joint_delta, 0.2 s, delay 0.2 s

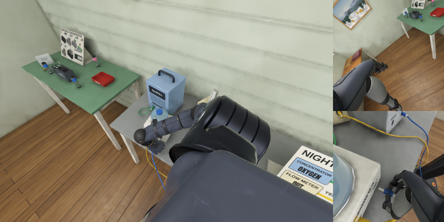R joints 16 45 -57 90 -143 89 45, 348 -361 29, 39 -30 -87, -92 -11 -37, 2, tips 18 34 106, 19 58 108, 6 45 63, -10 43 56, -22 41 51. L joints 71 52 -36 134 69 -114 62, 430 218 539, 0 0 -100, -100 0 0, 96, tips 15 12 123, 21 -106 124, 4 -106 125, -13 -107 122, -28 -104 102. Torso joints 904. Base. Head -58 50. Camera 91 -66 812, 34 -55 -77, -85 -53 0

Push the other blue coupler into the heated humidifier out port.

R498506502506503500499498t501510495i502489494m500499501r500500500l501499501 B500500500 E501500
